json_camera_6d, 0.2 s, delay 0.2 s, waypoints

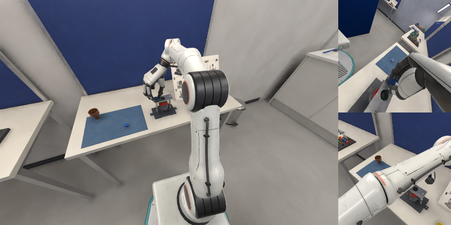R -86 -98 717, 0 70 71, -87 35 -34, 18, tips 21 44 176, 34 83 178, 9 83 178, -14 57 94, -30 55 84. Camera 592, 0 -70 -72
{"arm": {"position": [-0.086, -0.098, 0.717], "rotation": [0.487, 0.623, -0.612, -0.873, 0.346, -0.343], "gripper": 0.018, "thumb": [0.021, 0.044, 0.176], "index": [0.034, 0.083, 0.178], "middle": [0.009, 0.083, 0.178], "ring": [-0.014, 0.057, 0.094], "little": [-0.030, 0.055, 0.084]}}

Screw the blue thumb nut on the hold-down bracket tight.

{"arm": {"position": [-0.086, -0.098, 0.718], "rotation": [0.486, 0.623, -0.612, -0.874, 0.346, -0.342], "gripper": 0.001, "thumb": [0.024, 0.072, 0.167], "index": [0.032, 0.070, 0.173], "middle": [0.008, 0.071, 0.172], "ring": [-0.014, 0.057, 0.086], "little": [-0.029, 0.056, 0.077]}}
